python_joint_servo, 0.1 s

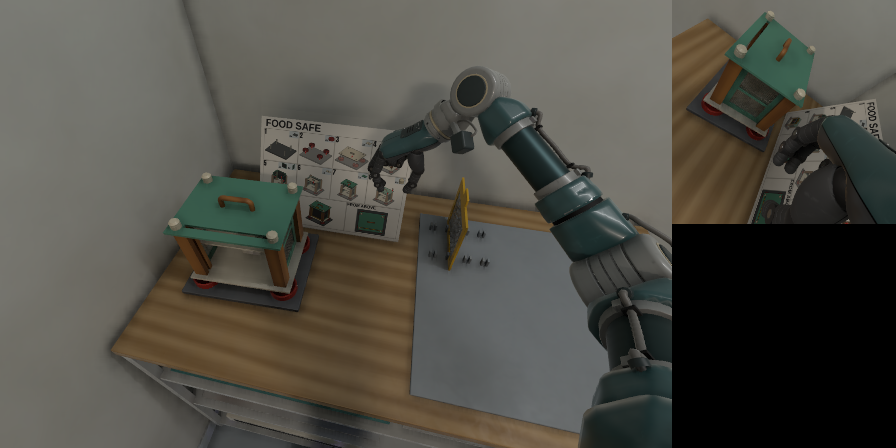R joints 58 46 -39 83 88 -84 -40, 594 -207 291, 0 0 -100, 41 91 0, 35, tips 15 22 124, 24 72 125, 7 72 125, -10 40 66, -21 39 60. Torso joints 846. Base. Head -9 48. Camera 132 -17 715, 66 -10 -74, -16 -99 0
arm.servo_j([1.013, 0.799, -0.683, 1.447, 1.532, -1.465, -0.705])
arm.gripper.move(0.035)
arm.move_thumb(0.015, 0.022, 0.124)
arm.move_index(0.024, 0.072, 0.125)
arm.move_middle(0.007, 0.072, 0.125)
arm.move_ring(-0.010, 0.040, 0.066)
arm.move_little(-0.021, 0.039, 0.060)
torso.move(0.846)
base.move(0.000, 0.000, 0.000)
head.move(-0.156, 0.835)

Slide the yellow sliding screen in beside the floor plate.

arm.servo_j([1.014, 0.797, -0.684, 1.445, 1.530, -1.465, -0.704])
arm.move_thumb(0.015, 0.022, 0.125)
arm.move_index(0.024, 0.071, 0.125)
arm.move_middle(0.006, 0.071, 0.125)
base.move(-0.014, -0.041, 0.017)
